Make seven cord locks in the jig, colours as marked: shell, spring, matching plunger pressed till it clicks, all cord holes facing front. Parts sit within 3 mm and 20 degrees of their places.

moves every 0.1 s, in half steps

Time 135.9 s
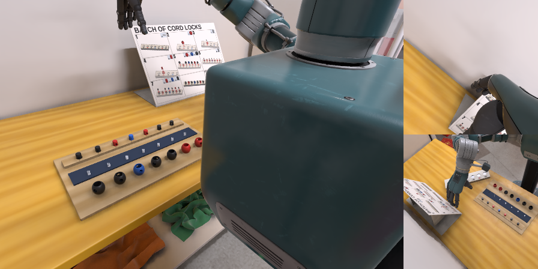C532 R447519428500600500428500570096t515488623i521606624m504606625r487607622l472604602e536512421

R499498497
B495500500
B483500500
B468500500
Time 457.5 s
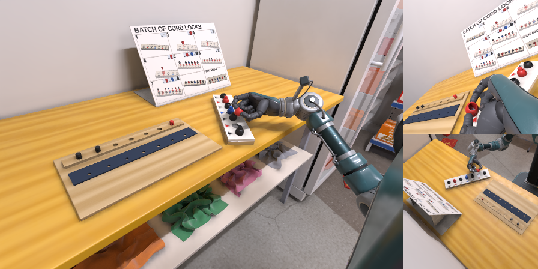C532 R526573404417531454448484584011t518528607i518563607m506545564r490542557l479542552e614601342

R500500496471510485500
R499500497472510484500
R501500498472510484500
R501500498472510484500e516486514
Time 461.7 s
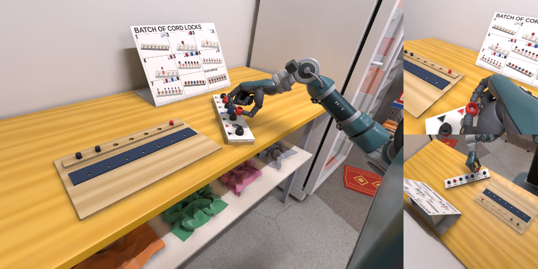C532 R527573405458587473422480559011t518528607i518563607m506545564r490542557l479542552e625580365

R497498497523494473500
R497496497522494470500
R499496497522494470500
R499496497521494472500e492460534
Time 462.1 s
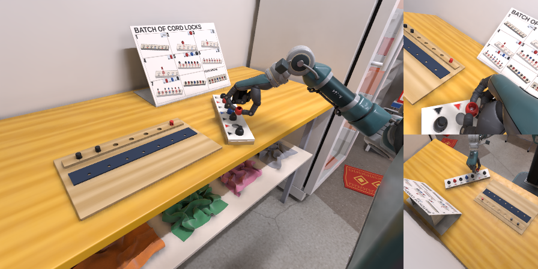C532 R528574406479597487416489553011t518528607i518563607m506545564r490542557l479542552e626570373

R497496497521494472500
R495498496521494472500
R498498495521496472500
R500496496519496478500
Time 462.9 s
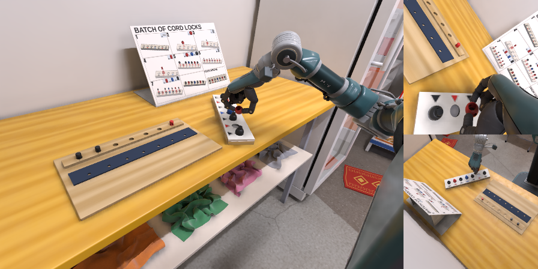C532 R528573406508599509412503547011t518528607i518563607m506545564r490542557l479542552e619561383

R502506496497500501500
R502516496496500505500
R501528498492500509500
R500536500487500514500e524520475
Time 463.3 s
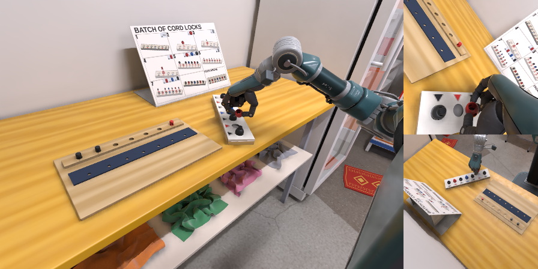C532 R528577406505600505412502547011t518528607i518563607m506545564r490542557l479542552e622562381

R500532500491500511500
R501524498
hold
R499502497500500500500
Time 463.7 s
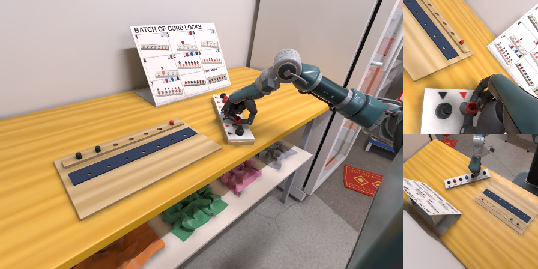C532 R528582406500600500412500547011t518528607i518563607m506545564r490542557l479542552e625564377

hold
hold
R498500495496500498500
R497502492491500496500
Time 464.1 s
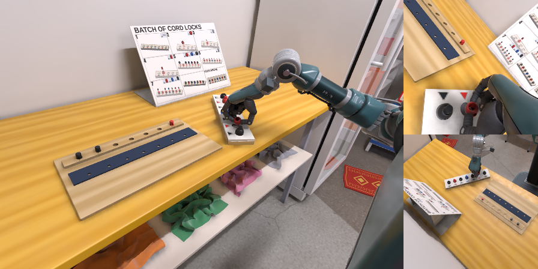C532 R528583405501600498412501547011t518528607i518563607m506545564r490542557l479542552e624565378

R494504493486500492500
R493506495482500490500
R495506498485500494500
R498506499493500497500
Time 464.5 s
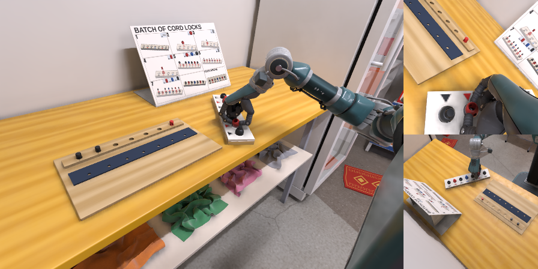C532 R527584405506599487412511546011t518528607i518563607m506545564r490542557l479542552e619565380

R501504498
Rt499501499i500496498
hold
R501504498498500499500t499502499
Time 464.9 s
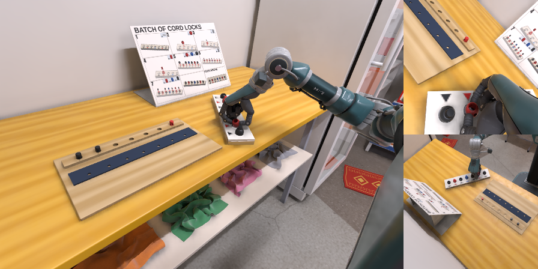C532 R527584405506599487412511546011t517528607i518563607m506545564r490542557l479542552e619565380

hold
hold
R500508500
R502510501
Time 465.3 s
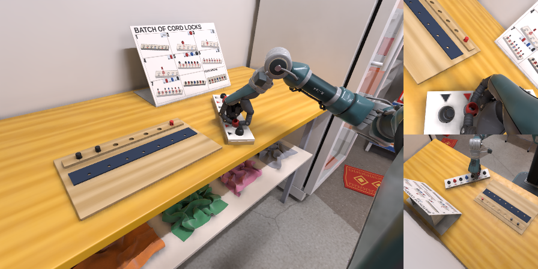C532 R527584405506599488412511546011t517528607i518563607m506545564r490542557l479542552e619565380

R501498498500500500500
hold
hold
R500500496
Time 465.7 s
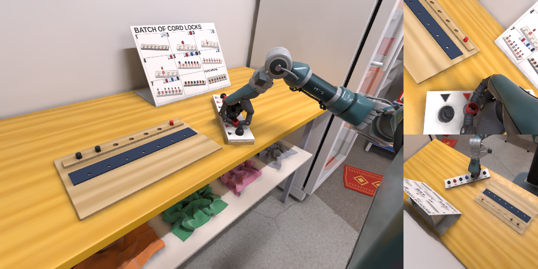C532 R527584405506599488412511546011t517528607i518563607m506545564r490542557l479542552e619565380

hold
hold
R501500498498500499500
Rt500501500i500498500
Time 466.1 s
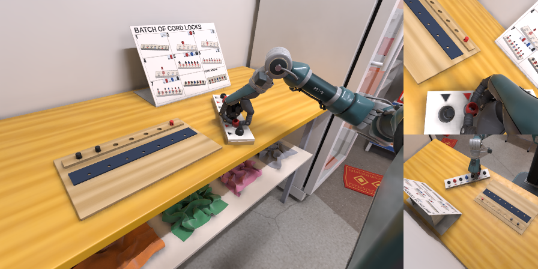C532 R527584405506599487412512546011t517528607i518563607m506545564r490542557l479542552e619565380

Rt500499500i500501500
Rt500498500
Rt500497500i500502499
Rt500497500i500503500
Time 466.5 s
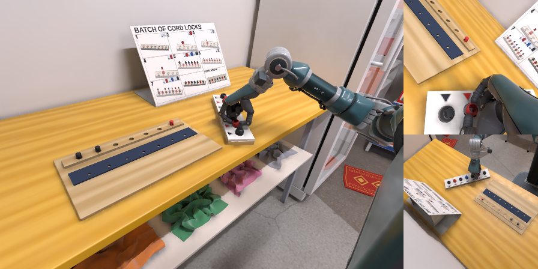C532 R527584405506599487412512546014t517526607i518565607m506545564r490542557l479542552e619565380

Rt499495500i499506500m500500501r500500501l500500501
Rt499497499m500499505r500499505l500500503
Rm500499507
Rm500499507r500499505l501498505
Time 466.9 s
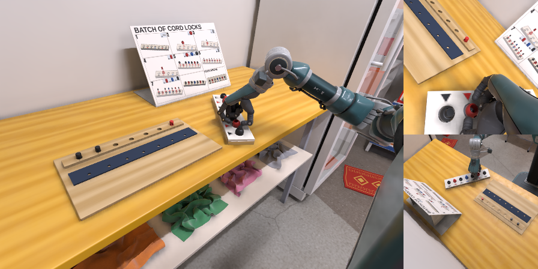C532 R527584405506599487412512546020t516522606i517570607m506543570r490541561l478541555e619565380

Rt501501500i500501500m500500505r500500505l500499503
R500498496r500500503
R500494496r500500502l500500502
R501486498m500500501r500500501
